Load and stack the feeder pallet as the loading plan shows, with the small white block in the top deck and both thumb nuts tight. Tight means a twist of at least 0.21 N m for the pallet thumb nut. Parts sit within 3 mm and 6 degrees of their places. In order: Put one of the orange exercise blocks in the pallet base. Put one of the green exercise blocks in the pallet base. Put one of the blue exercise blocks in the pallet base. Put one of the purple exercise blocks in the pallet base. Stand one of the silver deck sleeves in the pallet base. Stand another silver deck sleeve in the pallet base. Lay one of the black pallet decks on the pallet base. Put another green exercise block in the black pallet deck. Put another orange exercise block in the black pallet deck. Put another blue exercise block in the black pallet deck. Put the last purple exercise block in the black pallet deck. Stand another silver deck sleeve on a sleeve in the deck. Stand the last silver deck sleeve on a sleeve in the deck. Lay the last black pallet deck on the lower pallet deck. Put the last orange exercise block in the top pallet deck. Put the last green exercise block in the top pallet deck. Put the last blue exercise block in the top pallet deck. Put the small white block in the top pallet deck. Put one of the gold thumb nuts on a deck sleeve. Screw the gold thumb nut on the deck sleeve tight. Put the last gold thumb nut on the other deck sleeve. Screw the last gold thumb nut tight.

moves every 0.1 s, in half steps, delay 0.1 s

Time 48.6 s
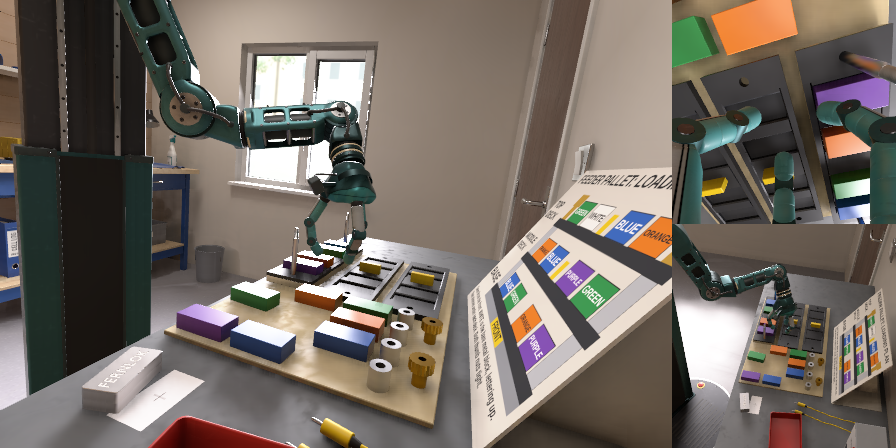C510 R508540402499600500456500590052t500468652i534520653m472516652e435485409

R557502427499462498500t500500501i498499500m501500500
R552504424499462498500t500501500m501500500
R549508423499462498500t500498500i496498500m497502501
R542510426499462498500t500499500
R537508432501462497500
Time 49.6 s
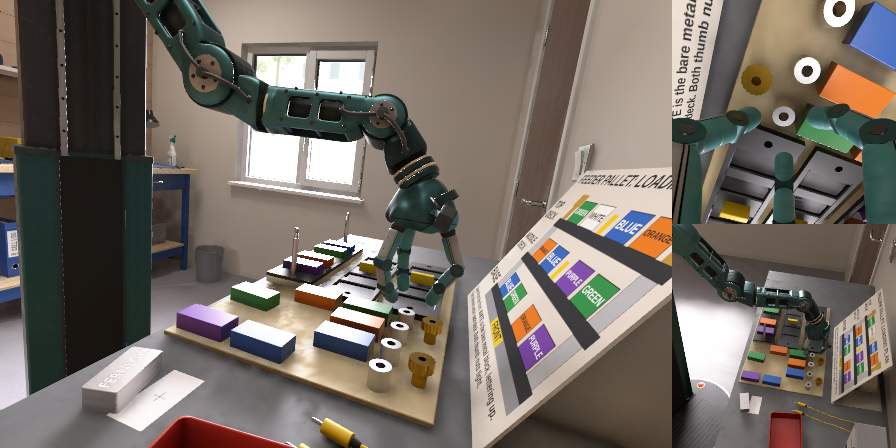C510 R532543369500600500410500544047t500468653i528516652m472516652e453474392

R498500501500500500500
hold
hold
R500504500t500502500i498499500m502499500
R498508501t500505500i494496500m507496500
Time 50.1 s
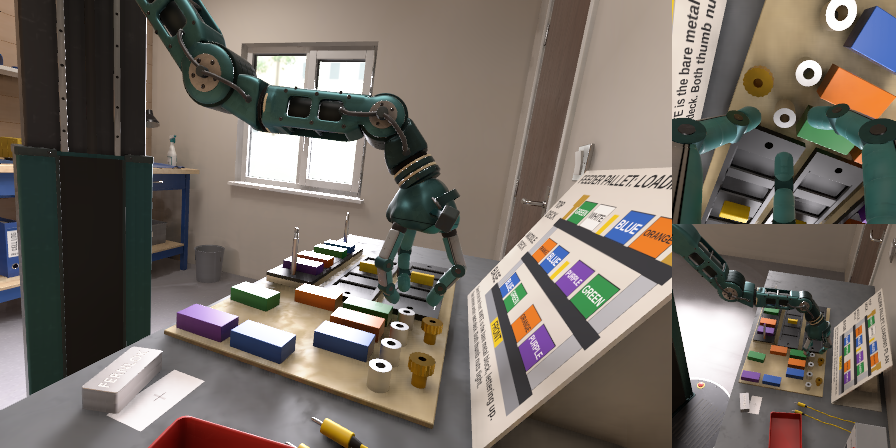C510 R532543369500600500410500544047t500468653i528516652m472516652e452474391

R498510501t500505500i491495500m504498500
R498512501t500505500i496498500m504498500
R500514500t500505500i496498500m504498500
R500516500t500502499i498499499m503498499
R499518498t500505498i492496497m508496497
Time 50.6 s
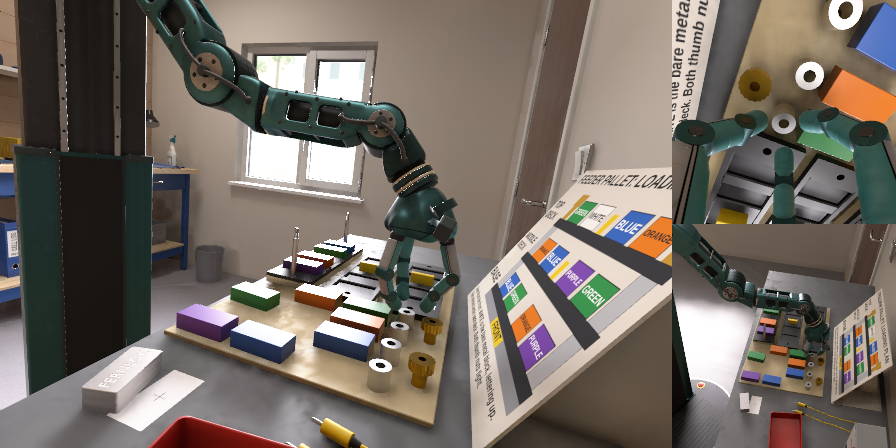C510 R531547369500600500410500544032t500476653i521512652m479512653e453474391

R500516500t500501500i499500500m501500500
R500514500t500504499i496498498m505497498
R502512499t500507498i493496497m508496497
Rt500499500i500500501m500500501
Rt500501500i497498500m502499500
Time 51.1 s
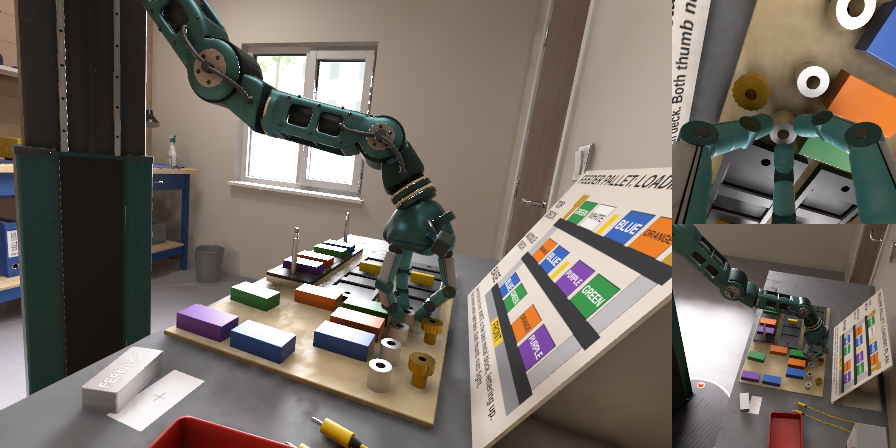C510 R532551369500600500410500544020t500481651i515509650m485509650e454473391

Rt500504499i494497498m506497498
Rt500504499i495497498m505497498
Ri497498499m503498499
R500502500500502500500i496498498m504498498
R500504500500504500500t500503499i495497498m505497498
R498504501500504500500
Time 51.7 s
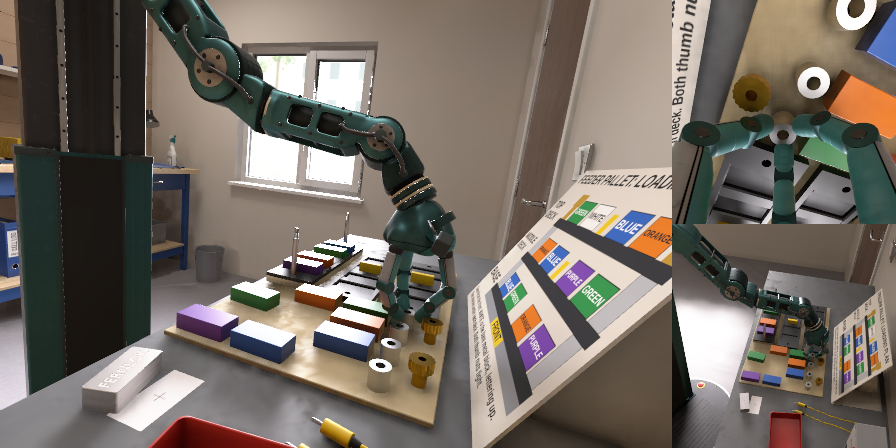C510 R532551369500600500410500545020t500481651i515509651m484509651e455473391

Rt500504498i494497497m506497497
Rt500505498i493496497m507496497
R500502500t500506498i492496496m508496496
hold
R500500500
R500488500
R499474504
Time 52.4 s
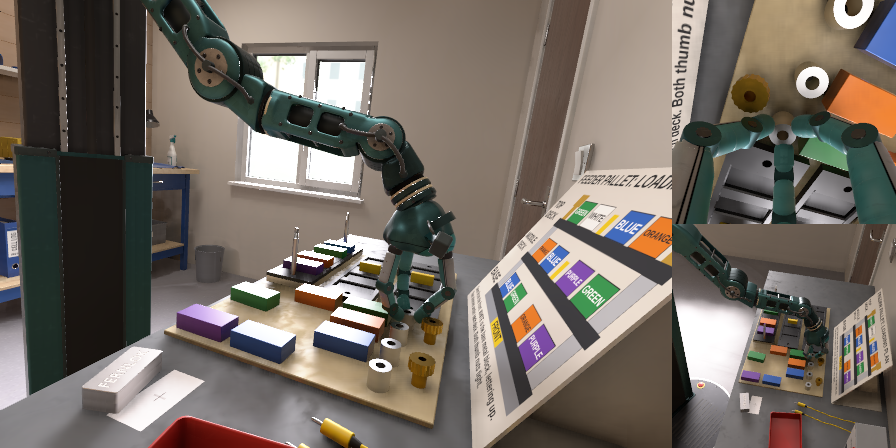C510 R532551369500600500411500546019t500482651i514508651m485509651e455473391

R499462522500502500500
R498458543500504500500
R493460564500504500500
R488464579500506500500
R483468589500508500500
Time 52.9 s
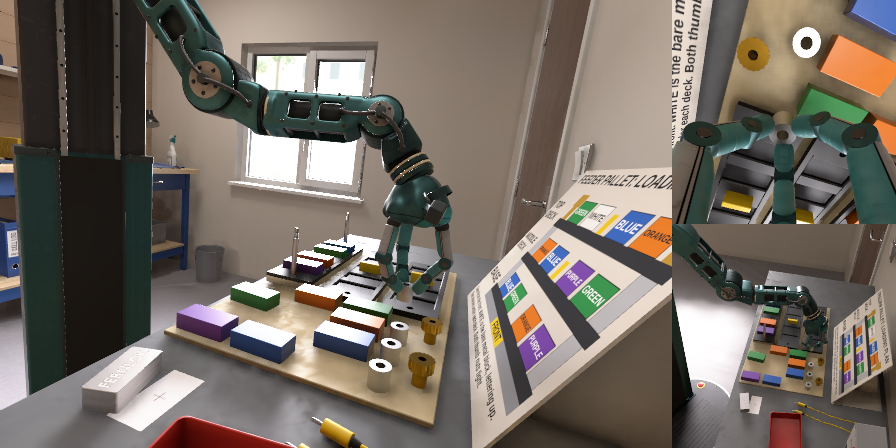C510 R531541377501600500412500548019t500482651i514508651m485509651e450477396

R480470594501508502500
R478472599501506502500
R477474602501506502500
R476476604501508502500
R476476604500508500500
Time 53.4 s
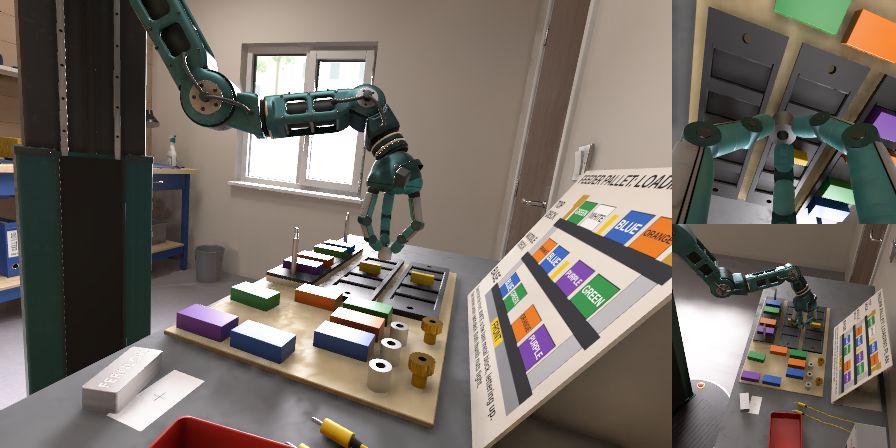C510 R525533403500600500416500553019t500482651i514508651m485509651e444481407

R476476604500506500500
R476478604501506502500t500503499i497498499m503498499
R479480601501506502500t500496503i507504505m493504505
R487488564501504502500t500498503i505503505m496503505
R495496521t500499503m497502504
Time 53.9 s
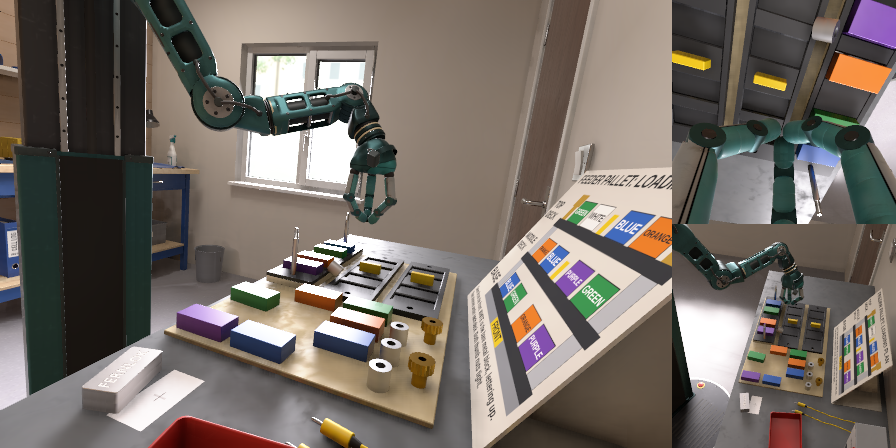C510 R518527431501600500419501559005t500487649i508505648m491505648e442480419

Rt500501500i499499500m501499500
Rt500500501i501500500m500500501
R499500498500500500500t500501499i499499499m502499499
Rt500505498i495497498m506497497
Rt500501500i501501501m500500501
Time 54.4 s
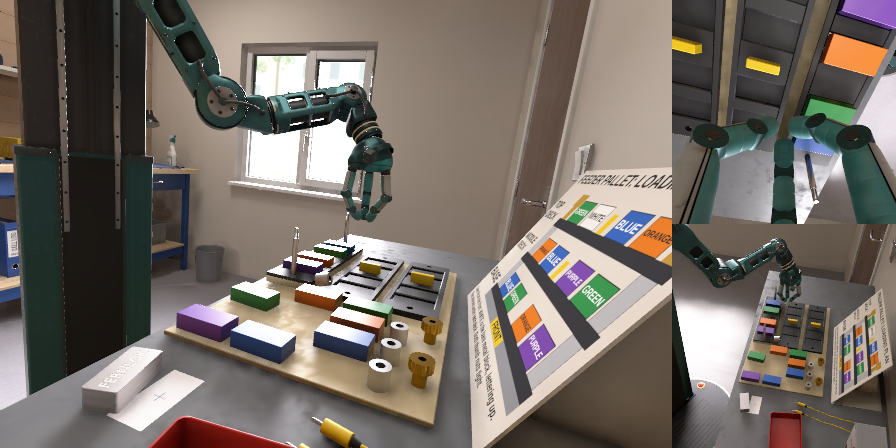C510 R517527434500600500420500560012t500485652i512507651m488507652e443480420

Rt500502499i498499499m503499499
R498502494t500501500i499499499m502499499
R491510474500494500500t500497500i502501500m498501499
R481522452500490500500t500487501i511506501m489507501
R472530434500488500500t500482501i516509502m483510502
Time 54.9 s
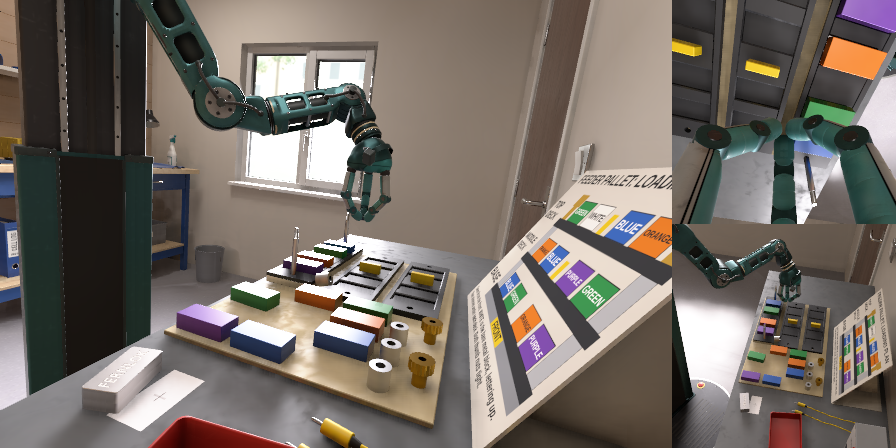C510 R517527432500600500419500558005t500488651i509505650m492505650e441481419

R468534422500484500500i514508502
R466538417500482500500
R465538415502482499500
R469536418500484500500
R471534425500484500500
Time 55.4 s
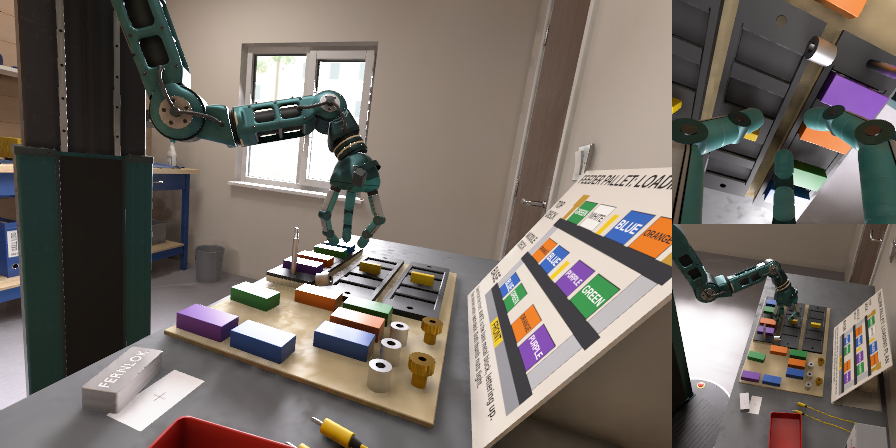C510 R508537411500600500411500545042t500471652i525515653m475514652e428488408

R477528440500486500500
R482520455499490498500
R490510478
R497502492500498500500
R500500500
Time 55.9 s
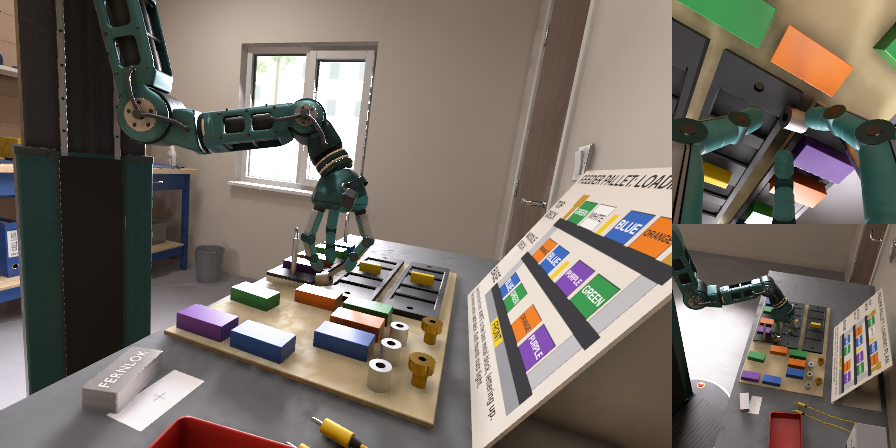C510 R503543397501600500407500536043t500470652i526515653m475515652e420490403

hold
R500504500
R499514498
R499524496
R499528496
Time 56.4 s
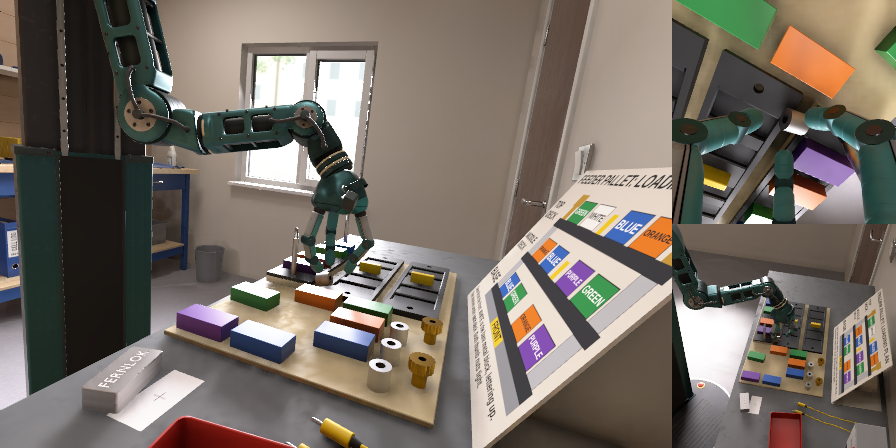C510 R503545397500600500406500535043t500470652i526515653m475515652e420490403

R499526498
R500520500
R500512500
R500506500
hold
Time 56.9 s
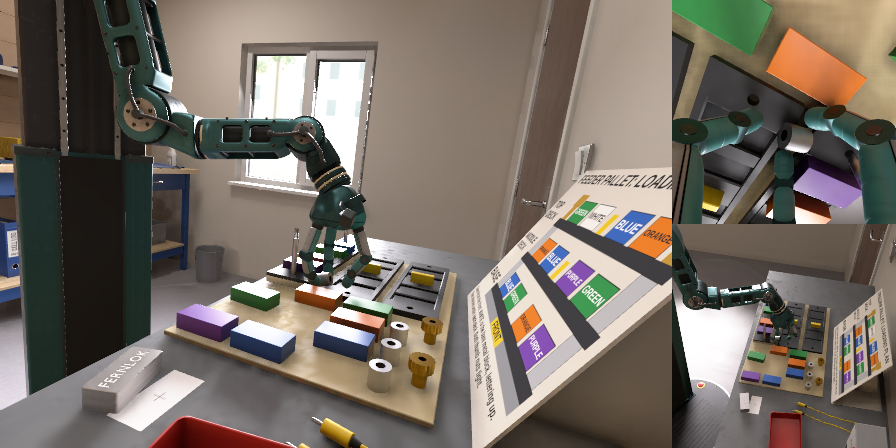C510 R503551396500600500406500535043t500470652i526515653m475515652e420490403

hold
Ri497498501m503498501
hold
hold
Ri495497499m504498500
Ri495497499m504497500
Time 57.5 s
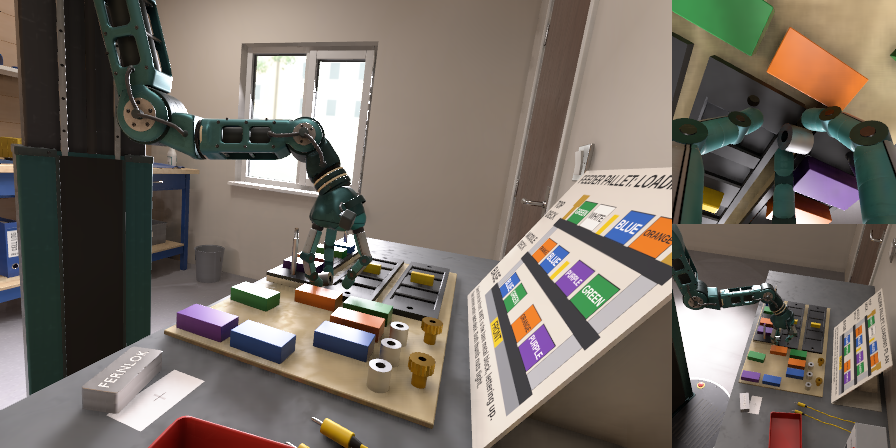C510 R503551396500600500406500535038t500470652i523513654m477513653e420490403

Ri495497499m505497499
hold
hold
Ri498499499m503498499
Ri496498499m504498499
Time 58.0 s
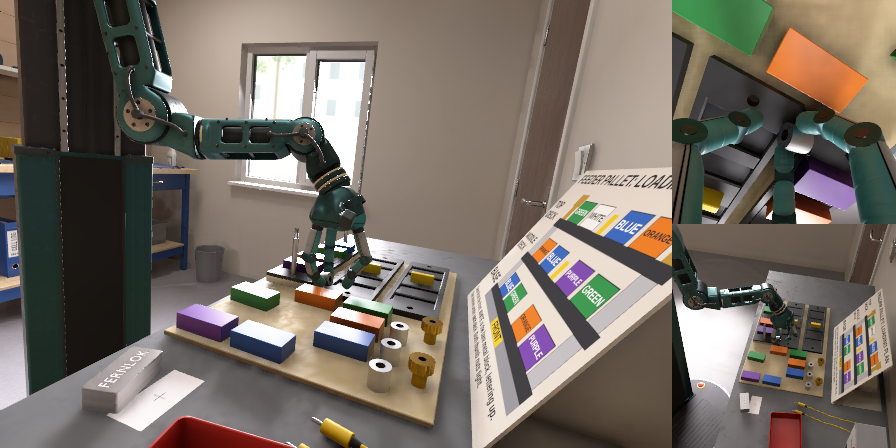C510 R503551396500600500406500535032t500470652i519511653m481511653e420490403

Ri495497498m505497499
hold
Ri495497499
Rm505497498
hold
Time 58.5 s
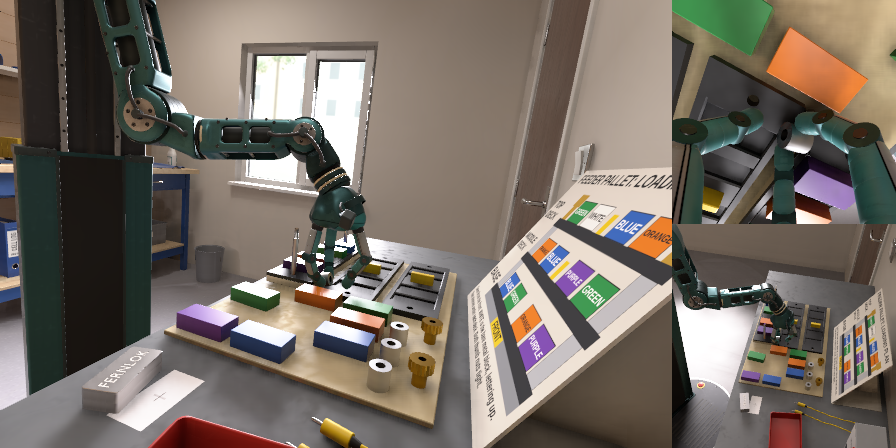C510 R503551396500600500406500535030t500471652i518510653m482510653e420490403

hold
hold
hold
R500486500
R500472500
R500466500
